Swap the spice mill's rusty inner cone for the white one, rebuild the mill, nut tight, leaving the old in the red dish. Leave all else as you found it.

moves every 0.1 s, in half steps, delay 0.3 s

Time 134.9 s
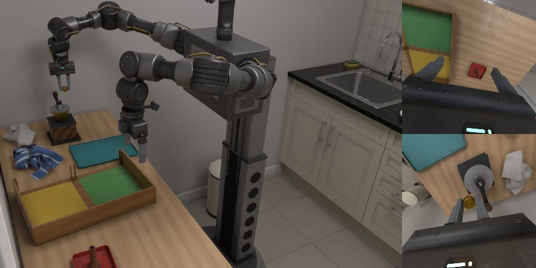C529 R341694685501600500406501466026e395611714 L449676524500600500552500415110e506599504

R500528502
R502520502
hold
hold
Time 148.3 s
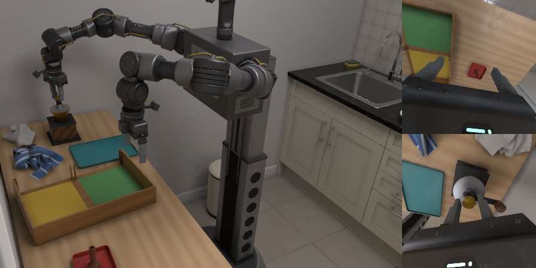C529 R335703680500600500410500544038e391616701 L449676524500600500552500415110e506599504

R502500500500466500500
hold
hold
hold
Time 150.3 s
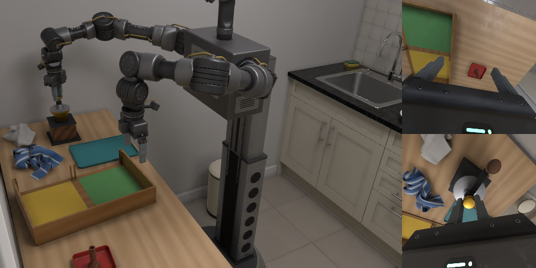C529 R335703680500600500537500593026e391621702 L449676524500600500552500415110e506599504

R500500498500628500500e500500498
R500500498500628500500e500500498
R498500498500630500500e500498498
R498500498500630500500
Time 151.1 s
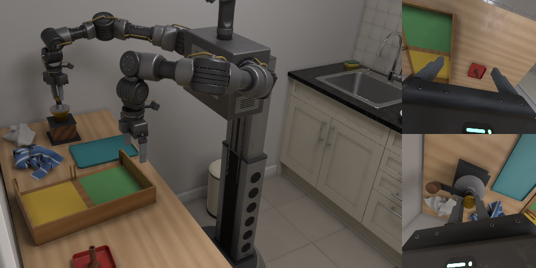C529 R336704680500600500584500445026e391621702 L449676524500600500552500415110e506599504

R498500498500620502500
R498500498500580502500
R498500498500534500500
hold
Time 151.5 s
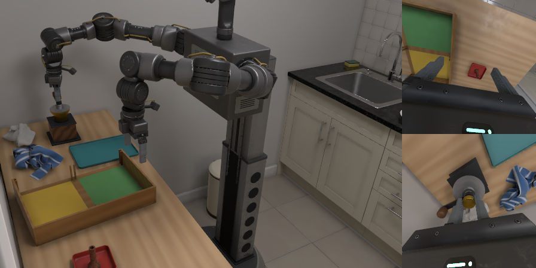C529 R336704680500600500511500401026e391621702 L449676524500600500552500415110e506599504

hold
hold
R498500498500500502514
R498500498500500502512
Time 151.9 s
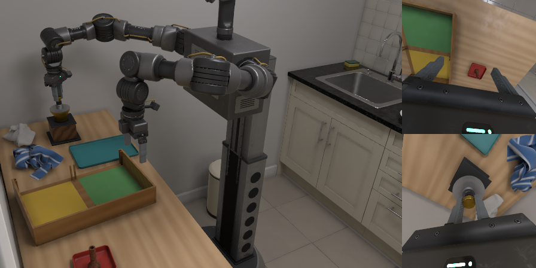C529 R336704680500600500475500403026e391622702 L449676524500600500552500415110e506599504

hold
R500500500500498500500
R500500500500472500500
R500500502500426500500e502482498
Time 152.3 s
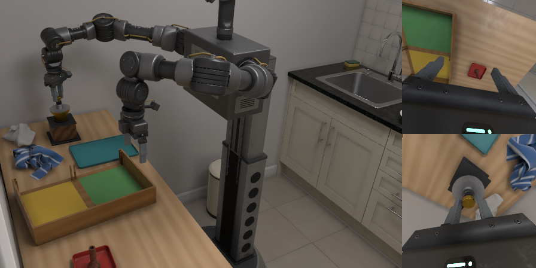C529 R335704679499600500475500403040e391622702 L449676524500600500552500415110e506599504

R500500500500388500500
R502498500500374500500
R500498500500372500500
R500500502502372500500
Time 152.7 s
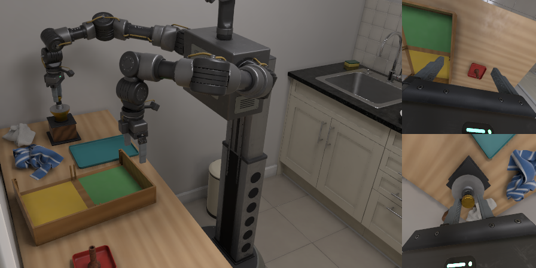C529 R335704679500600500507500400038e391621702 L449676524500600500552500415110e506599504

R500500500502372500500e500494494
R502500500500370500500
R500498500500372500500e500498500
R502498500500372500500e500500502
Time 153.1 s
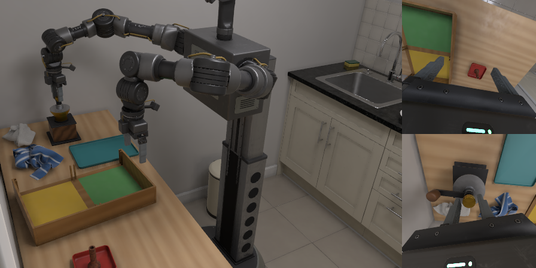C529 R335704680500600500581500441038e391617701 L449676524500600500552500415110e506599504

R502500500500372500500e500502502
R500500500500370500500e500502500
R498500500500370500500
R500500500500372500500e500500500
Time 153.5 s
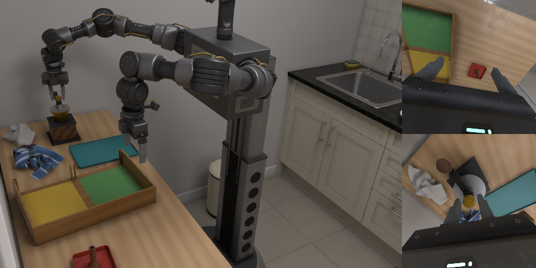C529 R336704679500600500597500525038e391616701 L449676524500600500552500415110e506599504

R500498500500372502500e500500504
R500500500500372500500e500506504
R500500500500372500500
R500500500500372500500e500500498
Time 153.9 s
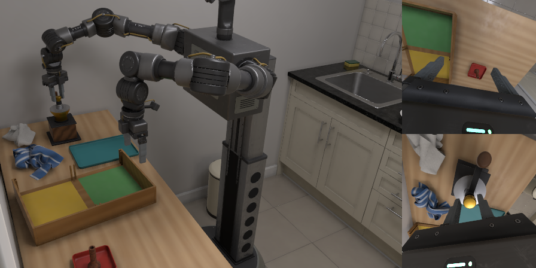C529 R335704679500600500541500591038e391616701 L449676524500600500552500415110e506599504

R500498500500370500500e500502502
R500500500500370500500
R500500500500372500500e500502500
R500500500500370500500
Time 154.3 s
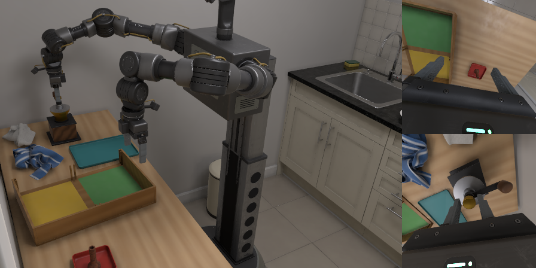C529 R335704679500600500456500590038e391616701 L449676524500600500552500415110e506599504

R500500502500370500500e500502502
R500498500500372500500
R502500502500398500462
R500498500500444500500e500500498
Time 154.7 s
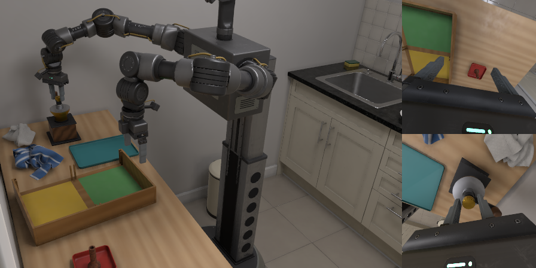C529 R335704680500600500403500523038e391617701 L449676524500600500552500415110e506599504

R500500500500482500500
hold
R498500500500526500500
R498500500500574502500
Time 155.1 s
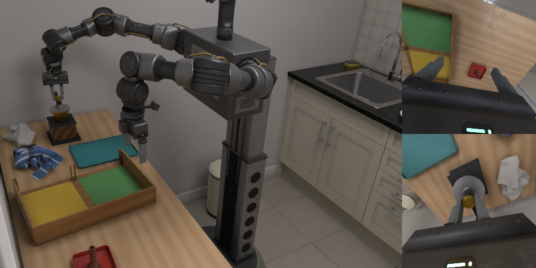C529 R336704680500600500406500466027e391615701 L449676524500600500552500415110e506599504

R498500500500614502500
R498500500500628500500
R498500498500630502500
R498500498500630502500e498514500
